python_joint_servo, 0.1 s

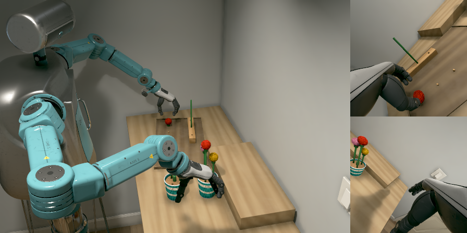R joints 111 87 -113 119 66 -55 40, 436 -402 1124, 0 0 -100, 100 0 0, 96, tips 15 -12 123, 21 106 124, 4 106 125. L joints 83 62 -119 77 89 -16 7, 516 427 933, -1 -1 -100, -98 21 0, 47, tips 15 -16 124, 24 -77 125, 6 -77 125. Torso joints 438. Base. Camera 213 -1170 1849, 18 85 -50, 97 -22 -3
right.servo_j([1.944, 1.515, -1.977, 2.077, 1.148, -0.963, 0.699])
right.gripper.move(0.096)
right.move_thumb(0.015, -0.012, 0.123)
right.move_index(0.021, 0.106, 0.124)
right.move_middle(0.004, 0.106, 0.125)
left.servo_j([1.441, 1.080, -2.068, 1.344, 1.556, -0.276, 0.126])
left.gripper.move(0.047)
left.move_thumb(0.015, -0.016, 0.124)
left.move_index(0.024, -0.077, 0.125)
left.move_middle(0.006, -0.077, 0.125)
torso.move(0.438)
base.move(0.000, 0.000, 0.000)

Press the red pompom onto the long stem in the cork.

right.servo_j([1.943, 1.515, -1.978, 2.075, 1.148, -0.961, 0.699])
left.servo_j([1.385, 1.054, -2.045, 1.277, 1.632, -0.247, 0.037])
left.gripper.move(0.046)
